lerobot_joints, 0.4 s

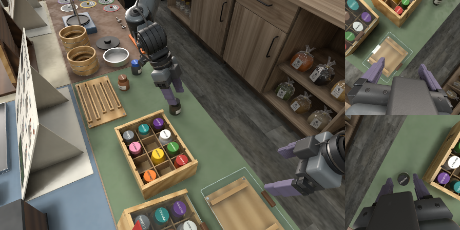R joints -33 -3 -2 108 -47 -65 -40, 203 -85 886, 3 37 -93, 100 -9 0, 55. L joints 30 40 -42 79 -80 -16 1, 430 228 969, -11 -41 -91, -97 25 0, 94. Torso joints 652. Base. Camera 711 61 1415, -61 -19 -77, -31 95 1
{"right_j1.pos": -33.2, "right_j2.pos": -2.7, "right_j3.pos": -2.3, "right_j4.pos": 107.8, "right_j5.pos": -47.4, "right_j6.pos": -64.9, "right_j7.pos": -39.8, "right_grip.pos": 59, "left_j1.pos": 30.4, "left_j2.pos": 39.6, "left_j3.pos": -41.5, "left_j4.pos": 78.7, "left_j5.pos": -80.3, "left_j6.pos": -15.9, "left_j7.pos": 1.5, "left_grip.pos": 100, "t1.pos": 652.3, "forward.pos": 0.0, "left.pos": 0.0, "turn_left.pos": 0.0}

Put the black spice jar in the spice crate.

{"right_j1.pos": -28.6, "right_j2.pos": 4.2, "right_j3.pos": -13.0, "right_j4.pos": 107.7, "right_j5.pos": -42.6, "right_j6.pos": -73.3, "right_j7.pos": -42.9, "right_grip.pos": 59, "left_j1.pos": 30.4, "left_j2.pos": 39.6, "left_j3.pos": -41.5, "left_j4.pos": 78.7, "left_j5.pos": -80.4, "left_j6.pos": -15.9, "left_j7.pos": 1.4, "left_grip.pos": 100, "t1.pos": 652.3, "forward.pos": 0.0, "left.pos": -0.1, "turn_left.pos": 0.0}
